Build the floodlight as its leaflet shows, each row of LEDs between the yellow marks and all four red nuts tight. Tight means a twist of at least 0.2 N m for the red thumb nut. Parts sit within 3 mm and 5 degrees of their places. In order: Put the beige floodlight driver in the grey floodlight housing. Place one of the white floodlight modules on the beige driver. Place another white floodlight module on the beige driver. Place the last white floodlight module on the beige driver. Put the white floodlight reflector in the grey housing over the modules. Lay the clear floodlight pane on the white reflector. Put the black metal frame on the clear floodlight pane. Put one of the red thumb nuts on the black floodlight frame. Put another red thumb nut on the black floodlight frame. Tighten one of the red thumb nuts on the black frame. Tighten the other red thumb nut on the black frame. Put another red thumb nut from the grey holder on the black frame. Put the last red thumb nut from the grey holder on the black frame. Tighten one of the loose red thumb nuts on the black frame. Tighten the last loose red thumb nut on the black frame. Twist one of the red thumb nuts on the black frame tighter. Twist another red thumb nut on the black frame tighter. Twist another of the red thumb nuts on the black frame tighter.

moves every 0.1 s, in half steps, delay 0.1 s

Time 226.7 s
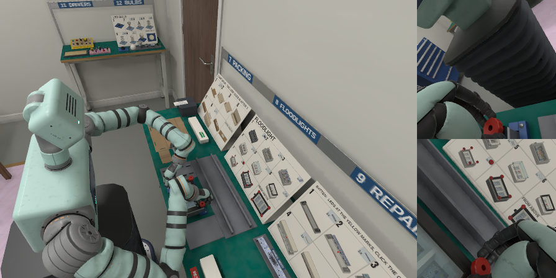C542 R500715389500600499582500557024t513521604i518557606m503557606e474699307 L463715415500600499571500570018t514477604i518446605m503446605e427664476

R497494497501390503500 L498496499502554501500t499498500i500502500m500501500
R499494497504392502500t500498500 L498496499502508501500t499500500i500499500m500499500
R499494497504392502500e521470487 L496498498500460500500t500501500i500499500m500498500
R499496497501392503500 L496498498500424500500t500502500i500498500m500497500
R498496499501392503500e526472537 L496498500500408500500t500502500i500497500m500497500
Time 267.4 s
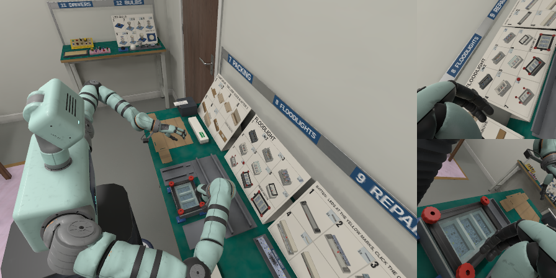C542 R500709389499600500440500580036t512515604i518564605m504564605e494664302 L470691468560578518420558514037t513486605i518437605m503436605e363646498

L499488523494474474500
L499490523494474474500
L500490522495478476500
L499492517497482481500
L499494508498488490500
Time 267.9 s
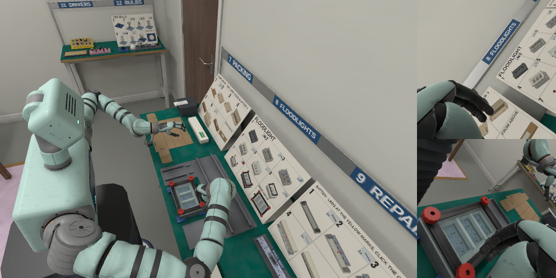C542 R500709389499600500440500580036t512515604i518564605m504564605e493664303 L471688475571565527434575494037t513486605i518437605m503436605e361658496

L499496502
hold
hold
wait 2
L500496496
L500496494
